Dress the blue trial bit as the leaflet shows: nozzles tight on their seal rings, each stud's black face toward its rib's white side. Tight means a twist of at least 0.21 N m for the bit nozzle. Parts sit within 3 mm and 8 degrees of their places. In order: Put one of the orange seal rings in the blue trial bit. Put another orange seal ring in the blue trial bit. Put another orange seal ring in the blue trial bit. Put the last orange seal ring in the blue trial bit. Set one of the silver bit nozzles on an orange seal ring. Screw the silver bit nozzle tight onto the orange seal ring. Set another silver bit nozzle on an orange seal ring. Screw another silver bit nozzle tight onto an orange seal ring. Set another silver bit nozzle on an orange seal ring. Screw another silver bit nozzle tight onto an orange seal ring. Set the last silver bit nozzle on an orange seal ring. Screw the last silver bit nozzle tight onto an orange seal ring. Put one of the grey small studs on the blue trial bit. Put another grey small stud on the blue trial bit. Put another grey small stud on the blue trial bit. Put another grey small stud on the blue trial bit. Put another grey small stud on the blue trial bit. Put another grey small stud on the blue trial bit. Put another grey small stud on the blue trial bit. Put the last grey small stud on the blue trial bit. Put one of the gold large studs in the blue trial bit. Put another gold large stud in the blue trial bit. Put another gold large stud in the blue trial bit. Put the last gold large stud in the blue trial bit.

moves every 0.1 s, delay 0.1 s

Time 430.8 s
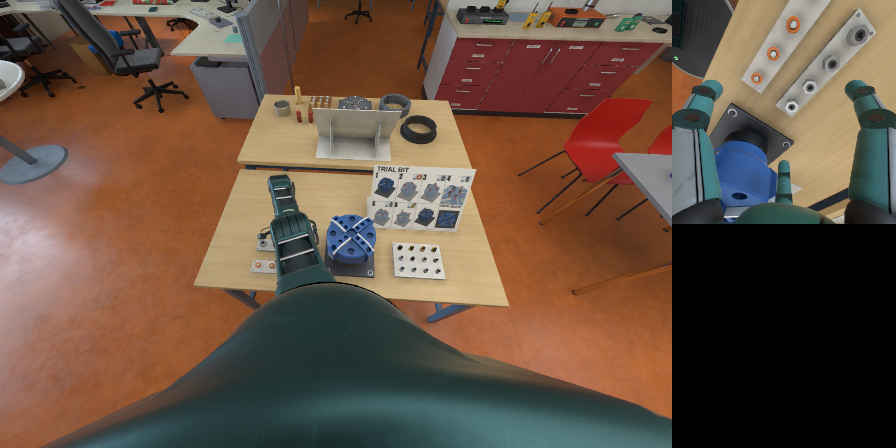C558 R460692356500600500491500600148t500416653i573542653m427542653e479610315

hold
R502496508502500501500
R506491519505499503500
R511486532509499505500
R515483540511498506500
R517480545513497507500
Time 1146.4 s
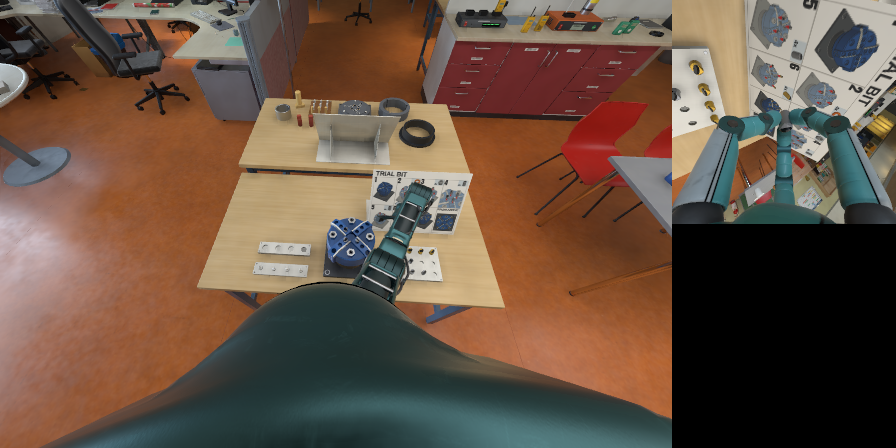C558 R571681379526576560530435569010t500488651i513508652m489506652e529625299

R487496503497482494500m514496493
R487495503497482494500m514496493
R487495504497482493500m514496493
R487495503497482493500m514496493
R487495502497482494500m514496493
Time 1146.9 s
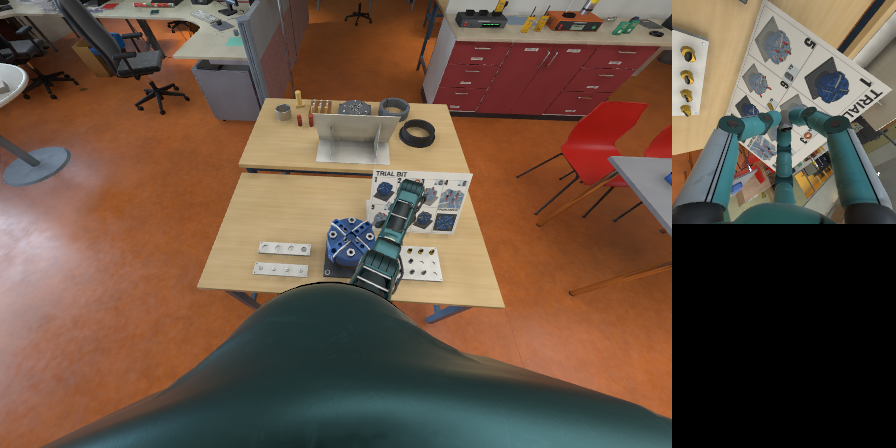C558 R564679381514577563499437577010t500488651i513508652m489506652e525626299

R487495502497482494500m514496493
R487495501496482493500t501507497m514496493
R487494501496482493500t501507497m514496493
R486494501496482494500m514496493
R486495500496483494500t501508496m514496493
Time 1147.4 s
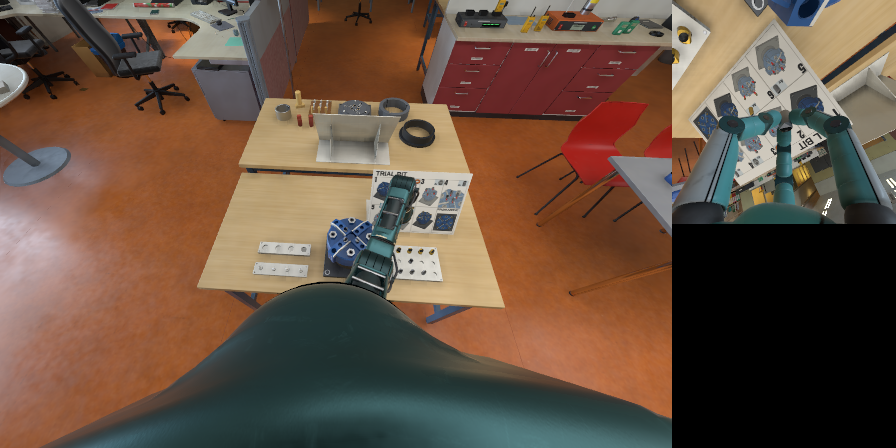C558 R557677381503580561467444576011t500487652i513508652m489506652e523627299

R487495499496483493500t501508496m514496493
R487496498495482493500t501508496m514497493
R487496499495482494500t501508496m514497493
R486496499495482494500t501507496m514497493
R485495499495483494500t501507496m514497493
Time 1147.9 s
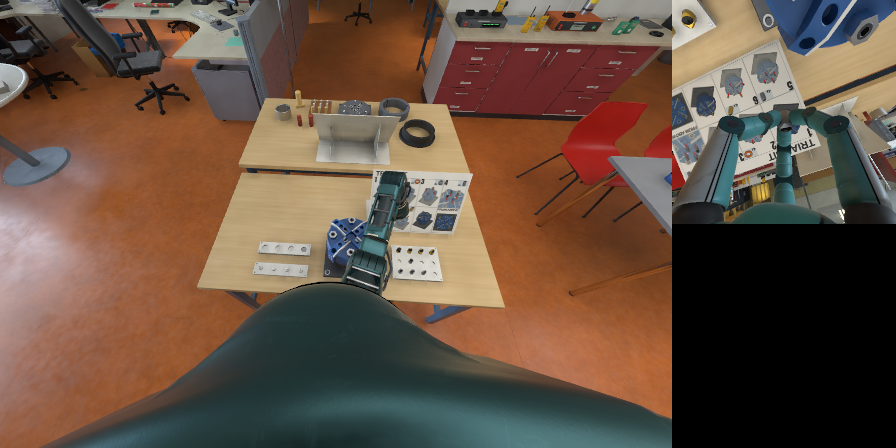C558 R550675381494585553439455565011t500488651i513508652m489506652e519627300

R484496497495483493500t501507496m514497493
R484497497494483493500t501507497m514497493
R484498496494482493500t501507497m514497493
R485498496494483494500t501507497m514497493
R486499494493483494500t501507497i485492492m513497494
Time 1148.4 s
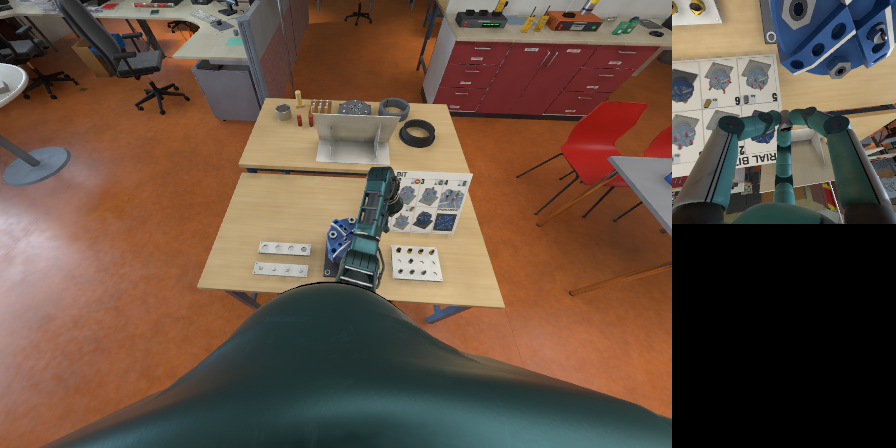C558 R541673379490590542416469546011t500487651i513508652m489506652e515628300

R487499492493483494500t501507497m513497494
R487501491493483494500t501507496m513497493
R486503492493483494500t501508496i486492492m514497493
R486503492493483493500t501507496m514497493
R485504491492483494500m514497493
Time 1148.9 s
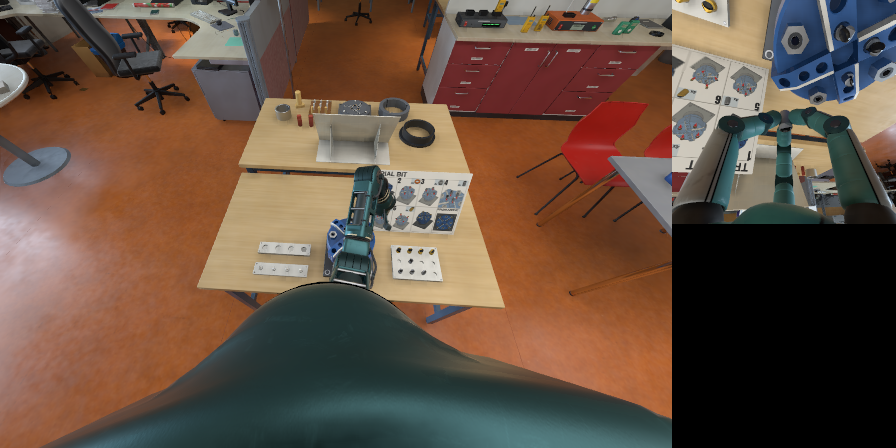C558 R534674375489596527404484521010t500488651i513508652m489506652e511630299

R485505490492484494500t501507497m514497493
R485507489492484494500t501507497m514497493
R486508489491483494500t501507497m514497493
R486508489491484494500t501507496m514497493
R487508489492486495500t501507496m514497493
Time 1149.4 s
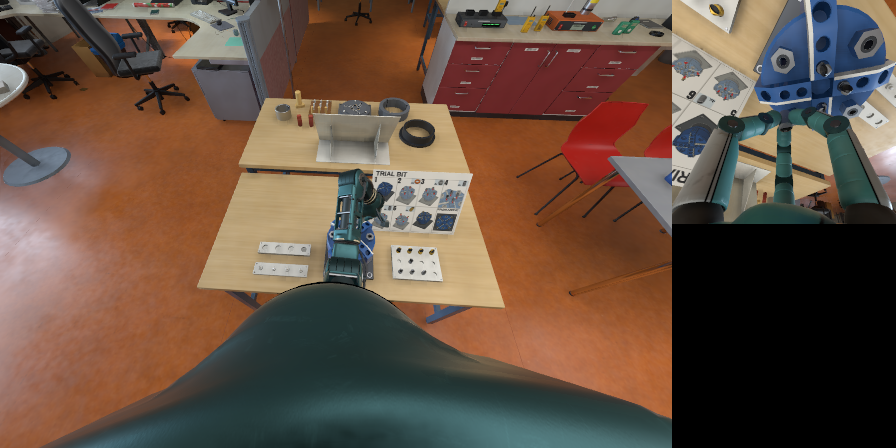C558 R528677370494599511400495496011t500487651i513508652m489506652e507631298

R489509489494488496500m514497493
R493510492496492497500t501507497m514497493
R497511496497495499500t501507497m514497493
R499512498t501507497m514497493
R500511500t501507497m513497494
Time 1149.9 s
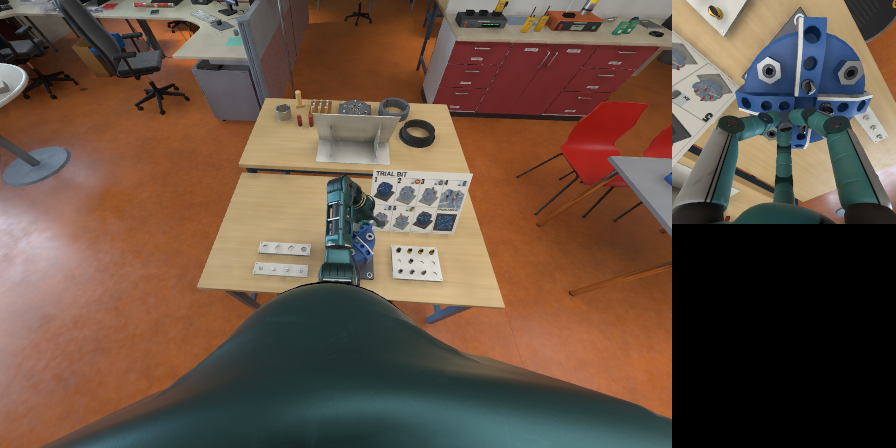C558 R523682365499600500403499478011t500487651i513508652m489506652e504633295

R500507500t501507497m513497494
Rt501507497m514497494
Rt501507497m514497494
Rt501507497i485491492m514497493
R500500500t501507497m514497493
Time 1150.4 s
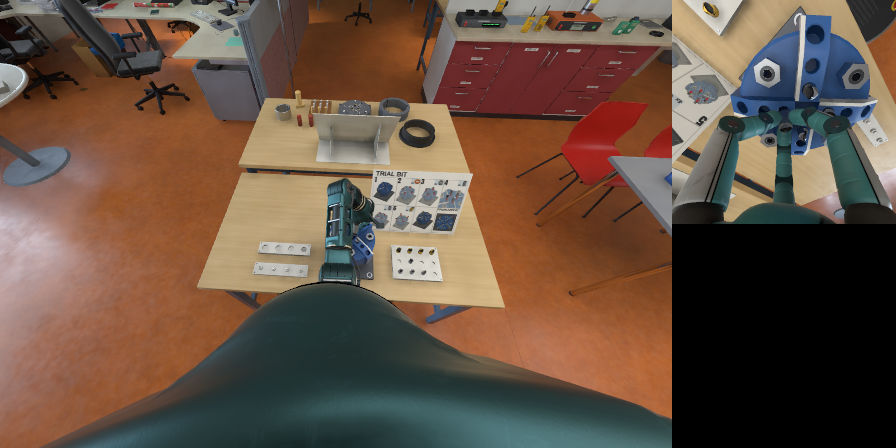C558 R523685365499600500403499478011t500487652i513508652m489506652e503633295

R499502500t501507496i486492492m514497493
R499503500500500499500t501507496m514497493
Rt501507496m514497493
Rt501507497m514497493
Rt501507497m514497493
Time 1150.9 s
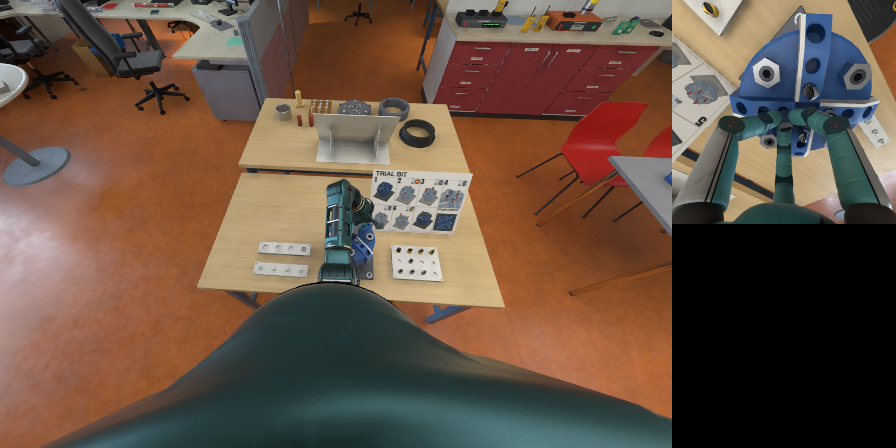C558 R523686365500600500403500478010t500487651i513508652m489506652e503633295

Rt501507497m514497493
Rt501507497m514497493
Rt501507497m514497493
Rt501507497m514497493
Rt501507496m514497493
Rt501507496m514497493
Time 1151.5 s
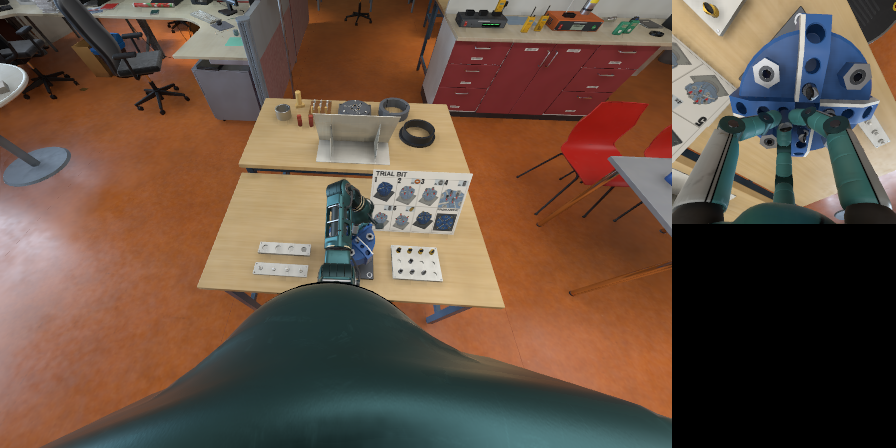C558 R523686365500600500403500478011t500487652i513508652m489506652e503633295

Rt501507496m514497493
R501500500500503500500t501507497m514497493
R501500499500505500500t501507497m514497493
R501499499500508500500t501507497m514497493
R501499500500510500500t501507497m514497493
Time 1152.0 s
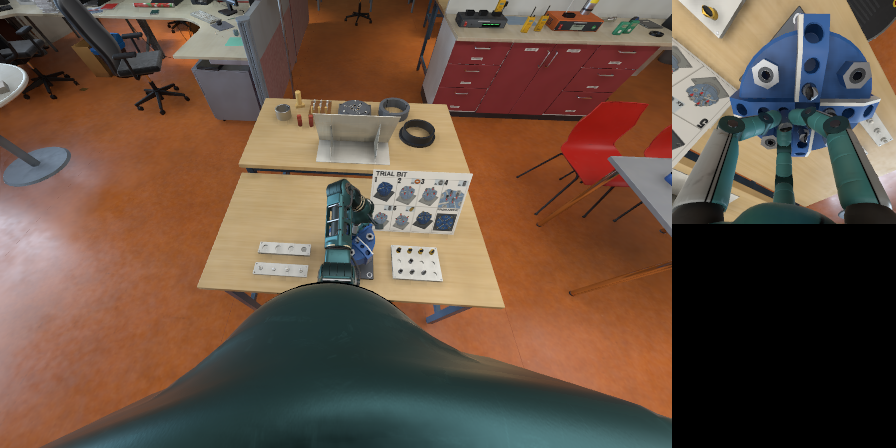C558 R523686365500600500402500482011t500487652i513508652m489506652e503633296

R501498500500511500500t501507497m514497493
R502498500500511500500t501507497m514497493
R502499500500510500500t501507496m514497493
R501499500500508500500t501507496m514497493
R500499500500506500500t501507496m514497493
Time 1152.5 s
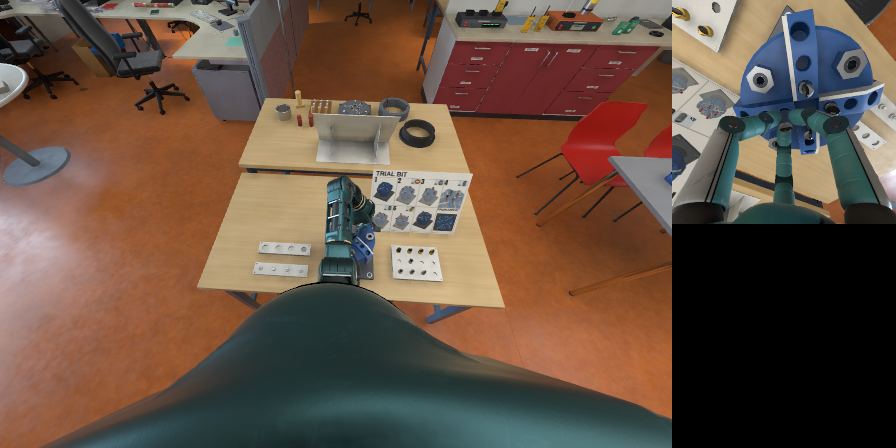C558 R524685365500600500400500499010t500487652i513508652m489506652e504631298

R500499500500504500500t501507497m514497493
R501499500500502500500t501507497m514497493
R501500500500501500500t501507497m514497493
Rt501507497m514497493
R500500500t501507497m514497493
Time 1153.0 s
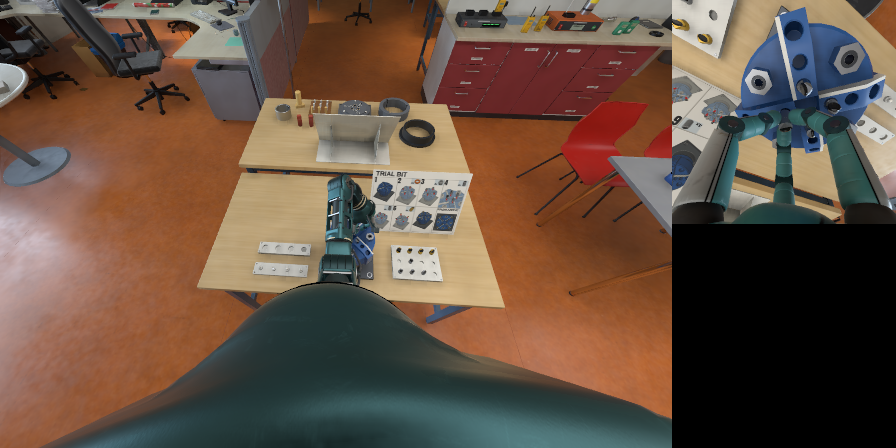C558 R524685365500600500400500506011t500487652i513508652m489506652e504630300

Rt501507496m514497493
Rt501507496m514497493
Rt501507497m514497493
Rt501507497m514497493
R499501500t501507497m514497493
Rt501507496m514498493
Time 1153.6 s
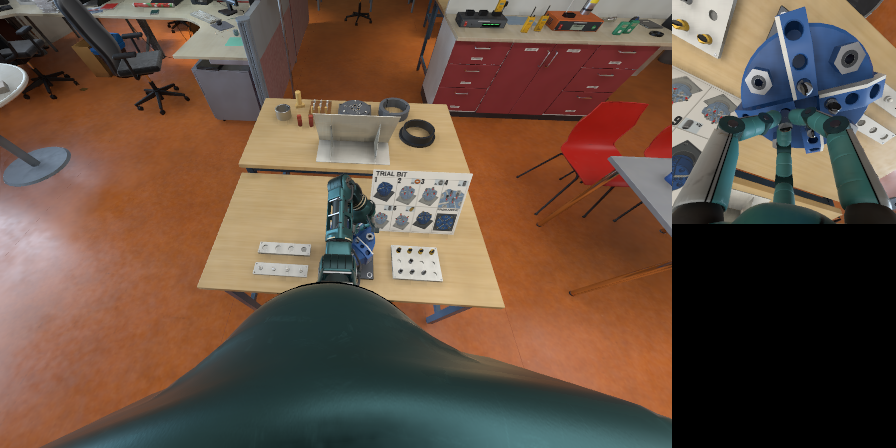C558 R524685365500600500400500506011t500487652i513508652m489506652e504630300

R499502500t501507496m514498493
Rt501507497m514498493
R500501500t501507497m514498493
R500501500t501507497m513498494
Rt501507497m513498494
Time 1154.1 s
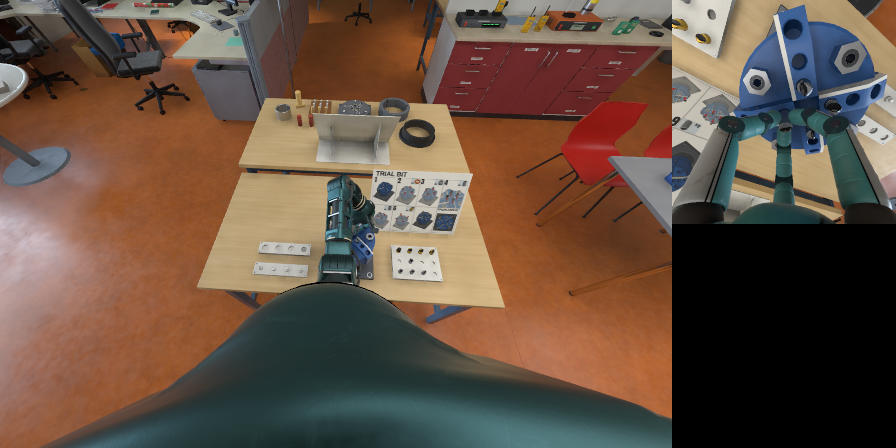C558 R524686365500600500400500506011t500487652i513508652m489506652e504630300

R500501500t501507497m513498494
R500502500t501507497i486491492m513498494
R500502500t501507497m513498494
R500502500t501507497m513498494
R500502500t501507497m513498494
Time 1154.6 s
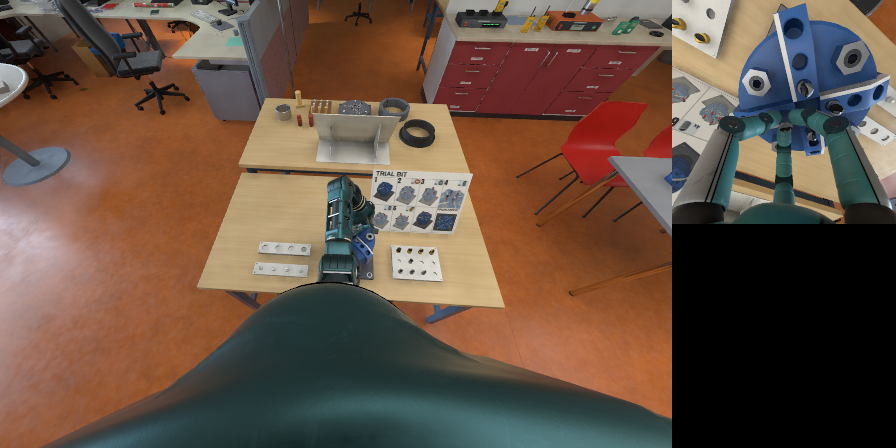C558 R524687365500600500400500506011t500487652i513508652m489506652e504630300

Rt501507497m513498494
R500501500t501507496m513498493
R500502500t501507496m513498493
Rt501507497m514498494
Rt501507497m513498494
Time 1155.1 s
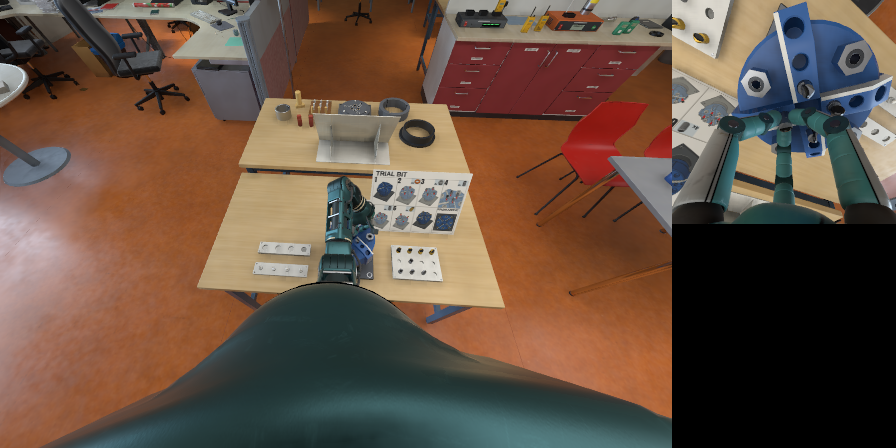C558 R524688365500600500400500506011t500488652i513508652m489507651e504630300

Rt501507497m513498494
Rt501507496m514498493
Rt501505497i489493494m510498495
Rt500502499i496498498m504499499
Rt500499500i501500500m499500500
Rt500499500m499501500
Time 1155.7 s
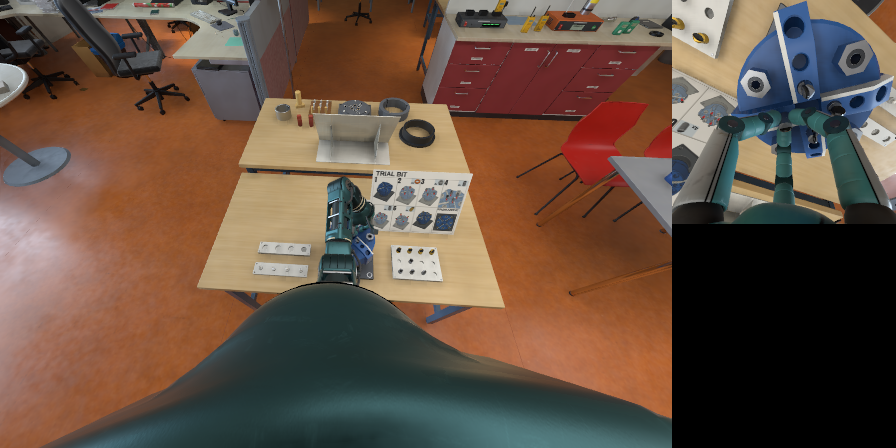C558 R524688365500600500400500506012t500487652i514508652m488507652e504630300

Rt500498500i501501500m498501500
Rt500498500i502501500
Rt500498500m498501500
hold
Rt500498500i499500500
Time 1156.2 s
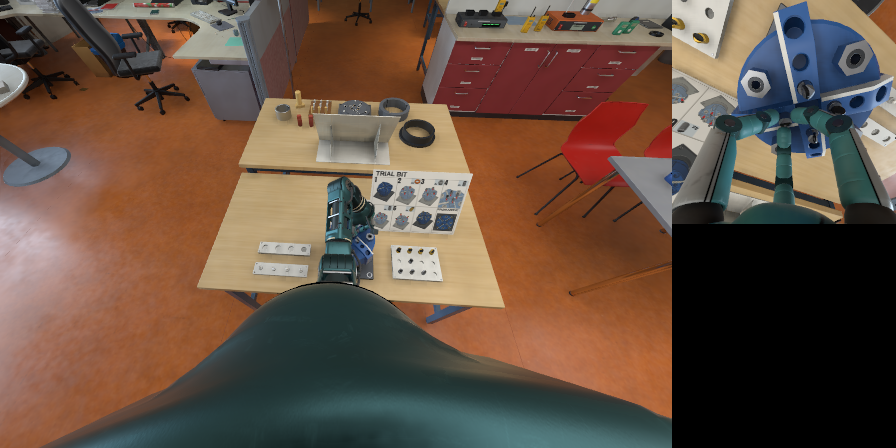C558 R524688365500600500400500506017t500484652i516509652m486508652e504630300

Rm499501500
Rt500498500
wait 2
R499498500
R499495500
R499493499i501500500
R500491499
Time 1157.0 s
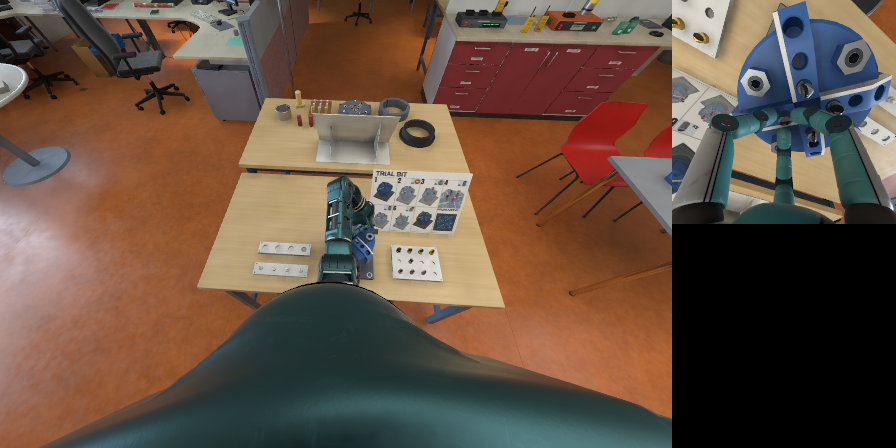C558 R524687365500600500400500506020t500481652i516509652m484509652e503630300

R500489500
R500488501
R500490500
R500492500t500500501
R500495500
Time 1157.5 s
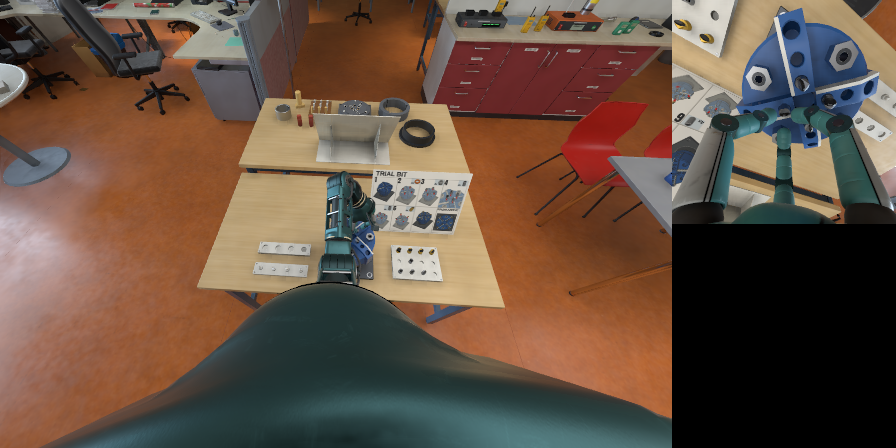C558 R524682365500600500400500506020t500481652i516509652m484509652e503630300

R501497501
hold
hold
hold
R505495499500504500500t500497500i502501500m497502501
R511491498500507501500
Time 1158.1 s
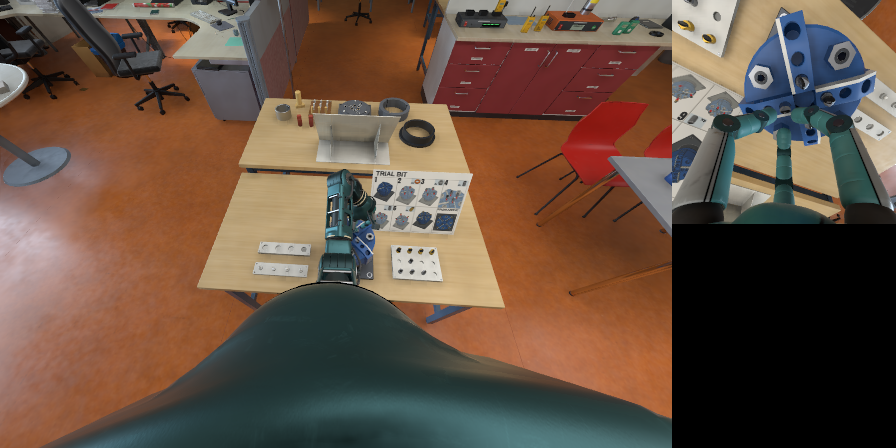C558 R524681365500600500400500506021t500481653i516509652m484509652e504629300

R520492497500512501500m498501500
R527497496500516502500
R531499495500519502500
R531500494500519501500
R531501493500519501500
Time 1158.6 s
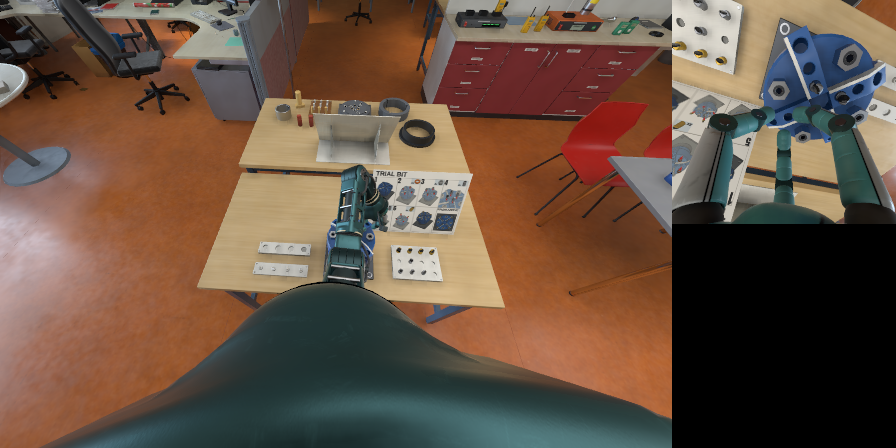C558 R536678363497600501405497531026t500478653i518510653m482510652e511626303

R531502492500519501500
R530503490500519500500
R528505488500519500500
R527508485499518500500
R526510483499518500500
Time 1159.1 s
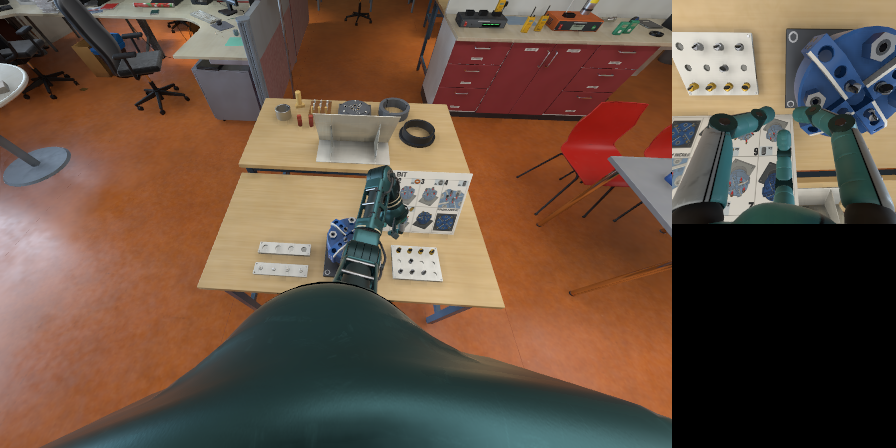C558 R551680358497600502421496561026t500478653i518510653m482510652e520623305

R524513481499519500500
R523515479499519500500
R523515478499519499500
R522515477499518499500
R520514479499517499500
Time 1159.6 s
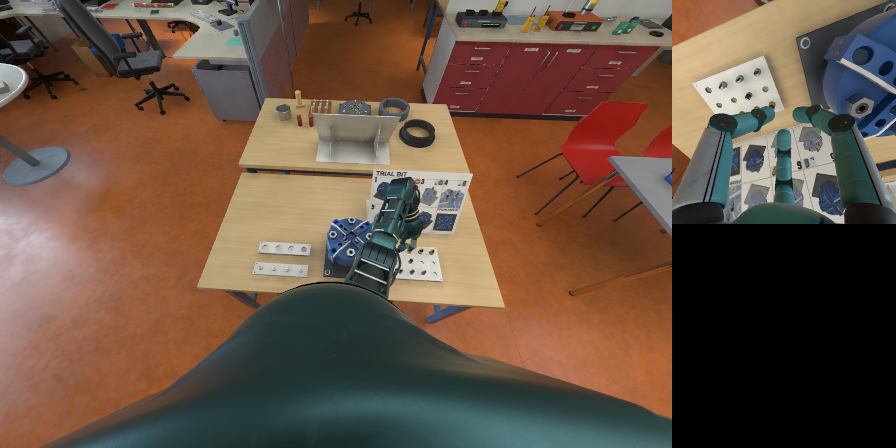C558 R562686349497600501442497582026t500478653i518510653m482510652e526623303

R517513482499514499500
R514509485499511499500
R511506488499508499500
R507504491500506499500
R504504494500505499500
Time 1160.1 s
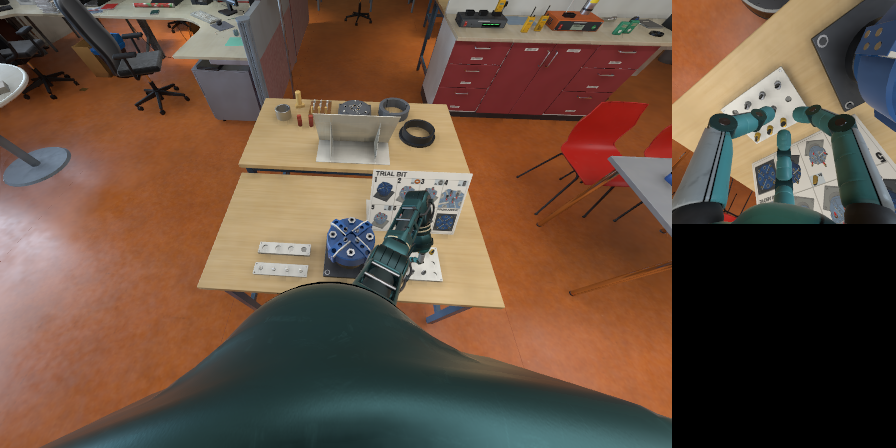C558 R571692339499600500464500593026t500478653i518510653m482510652e532623300

R502503495
R502502497500502500500
hold
R501500500
hold
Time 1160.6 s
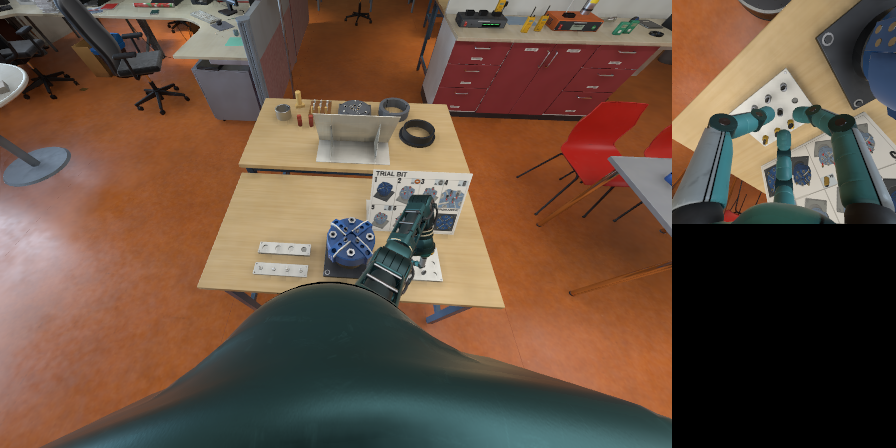C558 R572693338500600500468500595026t500478653i518510653m482510652e533623299

hold
hold
R500504500e500504500
R500511500e500510500
R500518500e500517500
R500524500e500520501
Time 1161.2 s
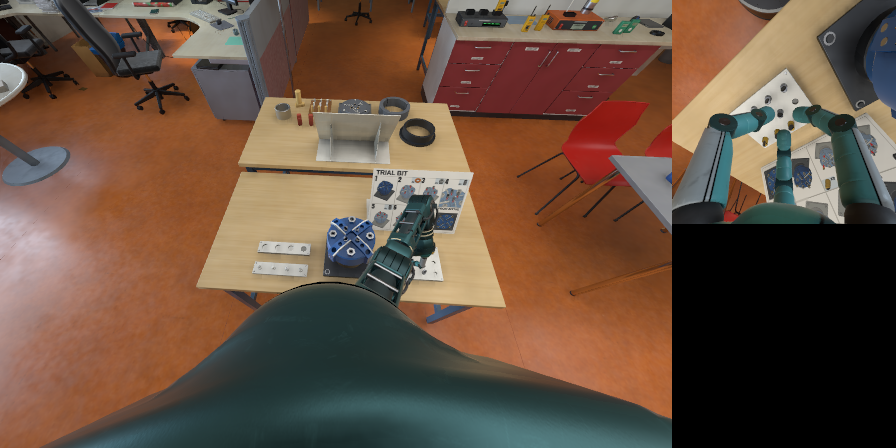C558 R573694338500600500468500595026t500478653i518510653m482510652e533622299

R500526500e500521501
R500525500e500521501
R500523500e500522501
R500521500e500522500
R500520500e500522500
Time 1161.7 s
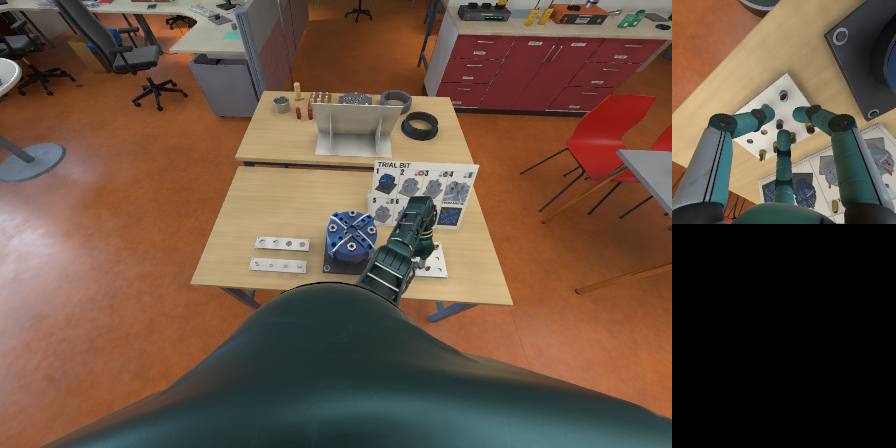C558 R573695338500600500468500595026t500478653i518510653m482510652e533621299

R500521500e500521500
R500522500e500521500
R500520500e500521500
R500520500e500521500
R500517500e499522499
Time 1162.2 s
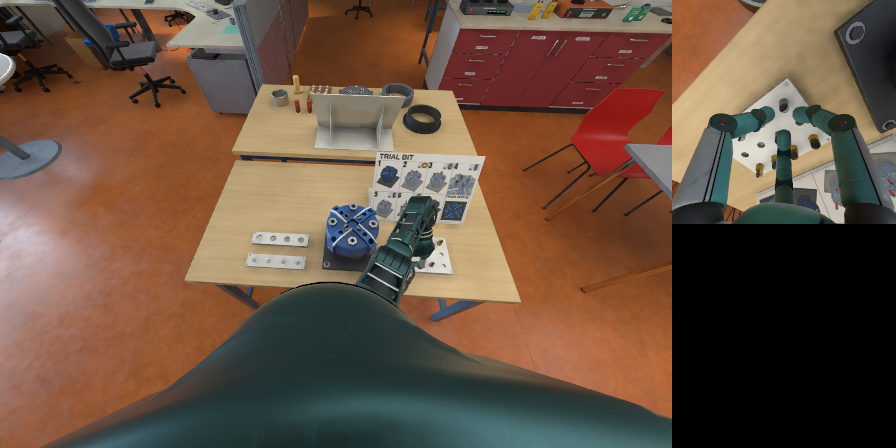C558 R573695338500600500468500595026t500478653i518510653m482510652e533623299

R500512500e499520499
hold
hold
hold
hold
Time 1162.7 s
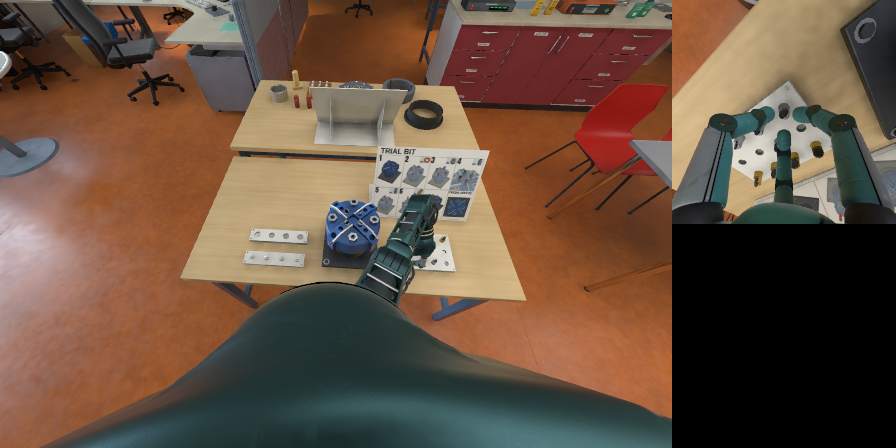C558 R573693338500600500468500595026t500478653i518510653m482510652e533623299

hold
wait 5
R500502500
R501505501
R501508501
R500510500
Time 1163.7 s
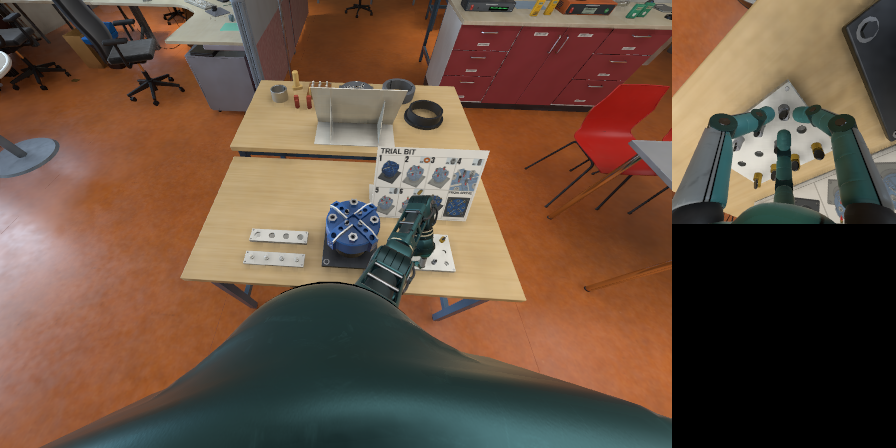C558 R573695338500600500468500595026t500478653i518510653m482510652e533622300

R500511499
R500510500
R500509500
R500507500
R500505500
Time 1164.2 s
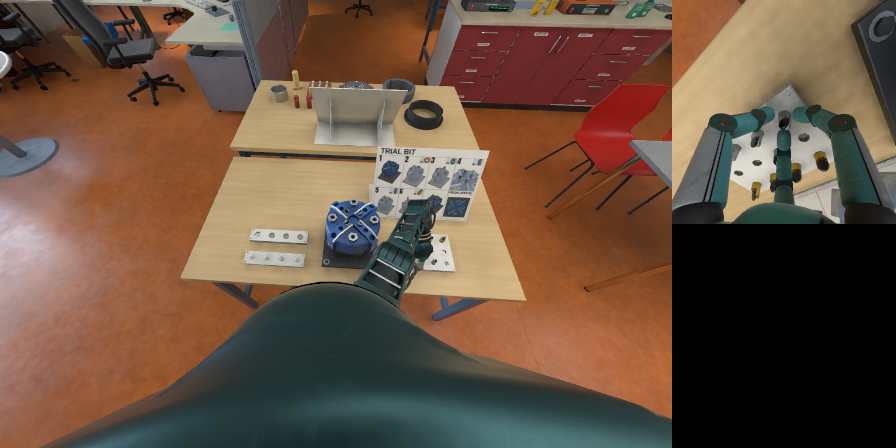C558 R573700338500600500468500595026t500478653i518510653m482510652e534620301

R500503501
R500502501
R500502501
hold
hold
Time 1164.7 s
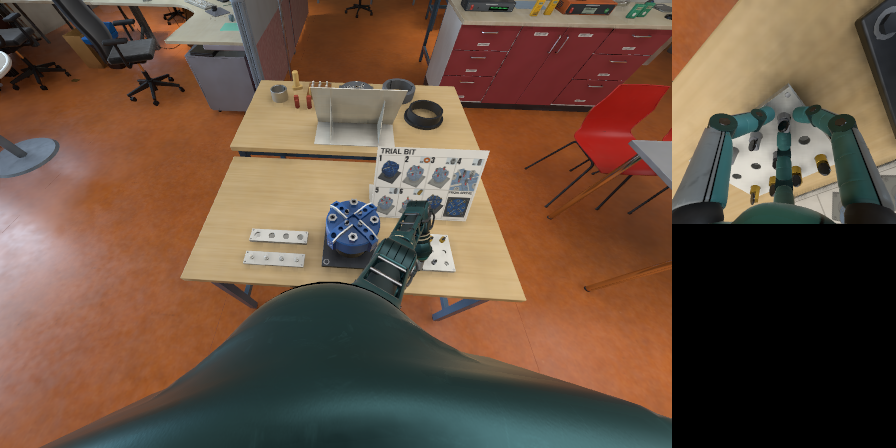C558 R573701338500600500468500595026t500478653i518510653m482510652e535619303

Rt500504500i497499500m502499500
Rt500506500i496497500m504498500
Rt500506500
Rt500506500i495497500m504498500
Rt500506500i495497500m504498500
Rt500504500i495497500m504498500
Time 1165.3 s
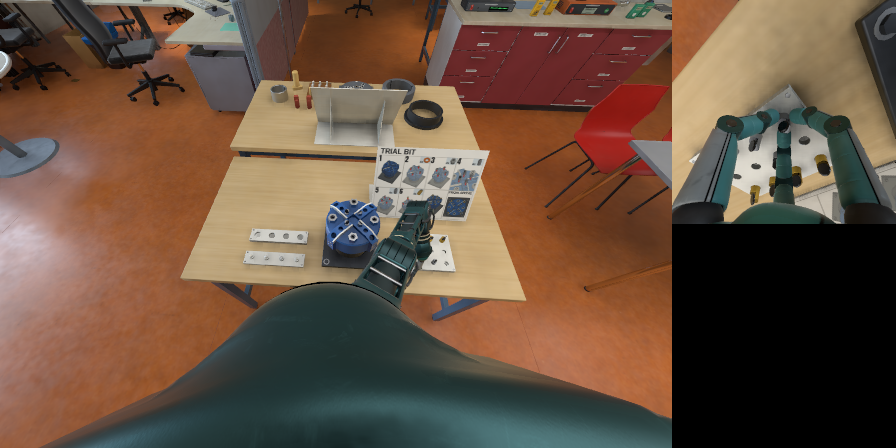C558 R573701338500600500468500595014t500486653i513508653m486508653e535619303

R500501500t500503498i496498498m504498498
Rt500507495i491495494m509495494
Rt500511494i486492491m513492492
Rt500511494m513492492
hold
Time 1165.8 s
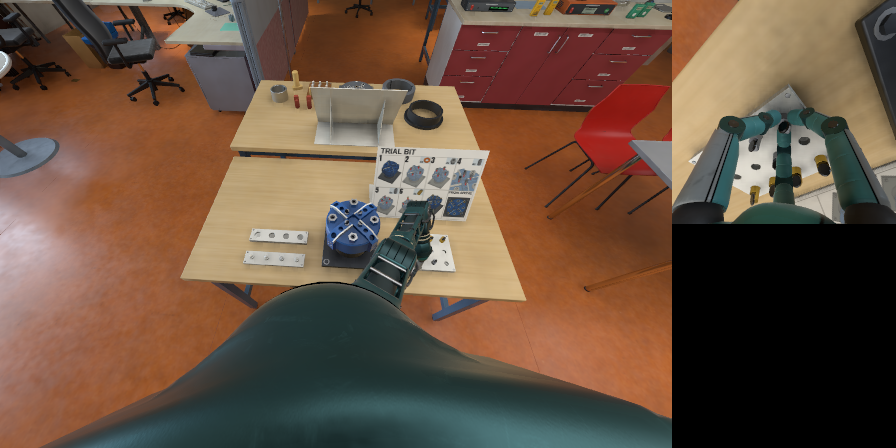C558 R573701338500600500468500595011t500487652i512507652m487507652e535619302

hold
R500498500
R500493500e500493500
R500486500e500485501
R500478500e500479500
R500473499e498480498
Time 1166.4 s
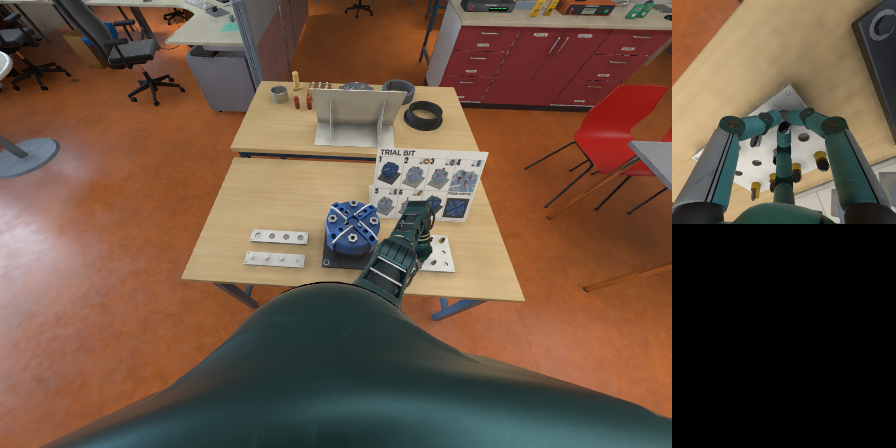C558 R573701338500600500468500595011t500487652i512507652m487507652e535618302

R500471500e498480498
R500475500e499479499
R500477500e499478500
R500478500e500478500
R500477500e500478500
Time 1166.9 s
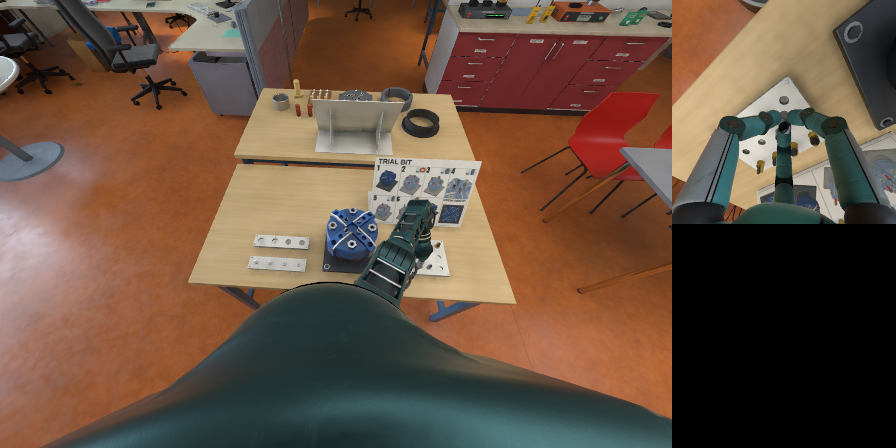C558 R573700338500600500468500595011t500487652i512507652m487507652e534619301

R500478500e500478500
R500479500e500478501
R500479500e500478501
R500481500e500477502
R500485500e502475504
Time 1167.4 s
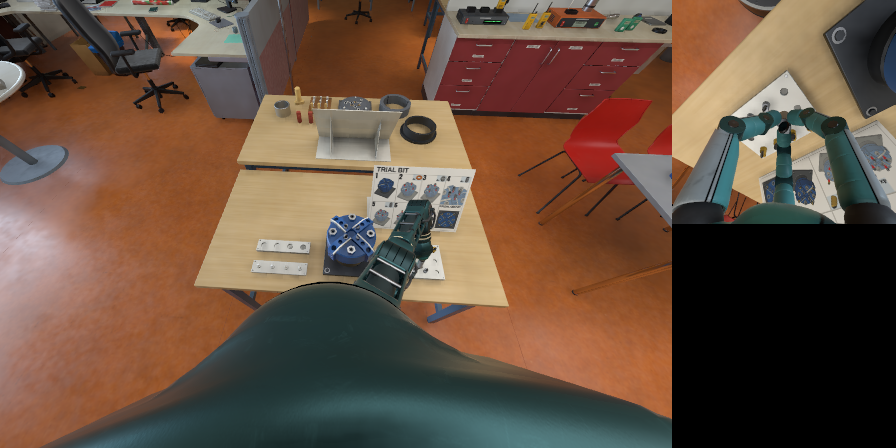C558 R573700338500600500468500595011t500487652i512507652m487507652e534619302

hold
hold
hold
hold
hold
